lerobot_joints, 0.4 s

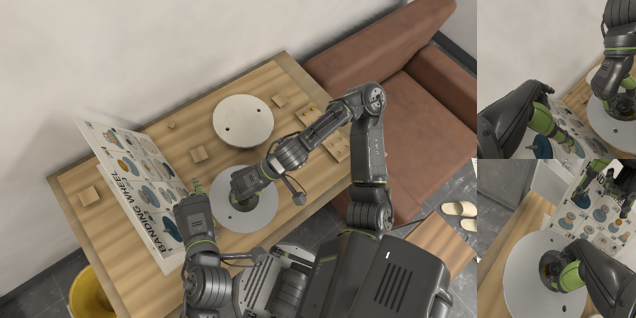R joints 130 58 -103 128 105 -59 24, 370 -125 115, 1 0 -100, 67 74 1, 15, tips 15 27 124, 15 68 125, 7 45 62, -10 43 56, -22 42 51. L joints 115 36 -79 110 85 -53 38, 452 -24 238, 28 -33 -90, -59 68 -43, 71, tips 15 12 123, 15 -104 124, 6 -43 74, -10 -40 67, -21 -39 60. Torso joints 255. Base. Camera 339 115 904, 11 -40 -91, -90 -44 8
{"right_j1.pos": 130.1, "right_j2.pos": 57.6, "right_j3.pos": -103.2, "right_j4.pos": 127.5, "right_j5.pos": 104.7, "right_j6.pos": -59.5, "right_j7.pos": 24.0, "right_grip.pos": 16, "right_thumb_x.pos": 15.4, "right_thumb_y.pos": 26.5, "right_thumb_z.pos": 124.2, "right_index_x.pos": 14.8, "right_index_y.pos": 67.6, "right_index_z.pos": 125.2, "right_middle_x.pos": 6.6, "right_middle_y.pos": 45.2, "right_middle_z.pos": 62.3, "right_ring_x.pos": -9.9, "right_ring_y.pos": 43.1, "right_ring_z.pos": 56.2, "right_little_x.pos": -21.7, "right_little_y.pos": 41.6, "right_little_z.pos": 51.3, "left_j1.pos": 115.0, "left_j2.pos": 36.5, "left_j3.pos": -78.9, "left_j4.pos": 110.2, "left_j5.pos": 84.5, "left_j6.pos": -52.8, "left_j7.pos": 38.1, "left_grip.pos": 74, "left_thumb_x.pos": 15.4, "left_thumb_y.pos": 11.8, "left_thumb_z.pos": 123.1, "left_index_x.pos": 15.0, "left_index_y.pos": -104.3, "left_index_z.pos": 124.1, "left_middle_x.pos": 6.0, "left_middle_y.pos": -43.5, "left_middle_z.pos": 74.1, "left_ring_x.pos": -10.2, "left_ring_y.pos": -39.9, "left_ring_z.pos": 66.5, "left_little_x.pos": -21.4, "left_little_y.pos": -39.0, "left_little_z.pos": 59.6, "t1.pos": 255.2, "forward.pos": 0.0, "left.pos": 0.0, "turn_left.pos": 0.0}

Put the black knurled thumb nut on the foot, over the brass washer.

{"right_j1.pos": 139.2, "right_j2.pos": 47.0, "right_j3.pos": -108.7, "right_j4.pos": 133.9, "right_j5.pos": 89.7, "right_j6.pos": -71.9, "right_j7.pos": 78.3, "right_grip.pos": 0, "right_thumb_x.pos": 15.8, "right_thumb_y.pos": 38.0, "right_thumb_z.pos": 121.0, "right_index_x.pos": 16.6, "right_index_y.pos": 54.7, "right_index_z.pos": 122.1, "right_middle_x.pos": 6.6, "right_middle_y.pos": 44.4, "right_middle_z.pos": 62.8, "right_ring_x.pos": -10.2, "right_ring_y.pos": 42.7, "right_ring_z.pos": 55.7, "right_little_x.pos": -21.1, "right_little_y.pos": 41.1, "right_little_z.pos": 51.8, "left_j1.pos": 115.0, "left_j2.pos": 36.5, "left_j3.pos": -79.0, "left_j4.pos": 110.3, "left_j5.pos": 84.4, "left_j6.pos": -52.8, "left_j7.pos": 38.1, "left_grip.pos": 74, "left_thumb_x.pos": 16.2, "left_thumb_y.pos": 11.7, "left_thumb_z.pos": 123.2, "left_index_x.pos": 14.9, "left_index_y.pos": -105.9, "left_index_z.pos": 123.9, "left_middle_x.pos": 6.0, "left_middle_y.pos": -43.5, "left_middle_z.pos": 74.0, "left_ring_x.pos": -10.4, "left_ring_y.pos": -40.1, "left_ring_z.pos": 67.0, "left_little_x.pos": -21.2, "left_little_y.pos": -39.0, "left_little_z.pos": 59.5, "t1.pos": 255.9, "forward.pos": 0.1, "left.pos": 0.0, "turn_left.pos": 0.0}
